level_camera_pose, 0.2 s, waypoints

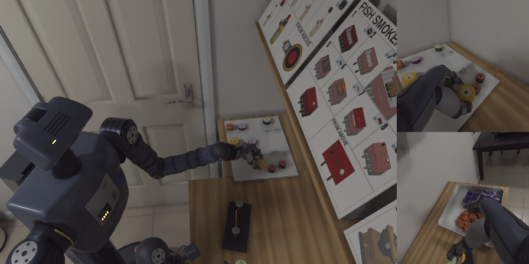R 12 790 231, 69 64 33, 18 28 -94, 96, tips 15 -12 123, 21 106 124, 4 106 125, -13 107 122, -28 104 102. L 177 1042 809, 58 78 -25, -39 0 -92, 23, tips 15 -20 124, 15 -73 125, 6 -43 68, -10 -40 60, -21 -40 54. Base. Camera 1967, -6 72 70, 100 8 0
R503698308569564533518528406096t500500500i500500500m500500500r500500500l500500500 L544761452558578475461500408023t500500500i500500500m500500500r500500500l500500500 B500500500

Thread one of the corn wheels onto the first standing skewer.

L547739443550578462440500420009t502484497i502516497m500500497r500499497l500499498
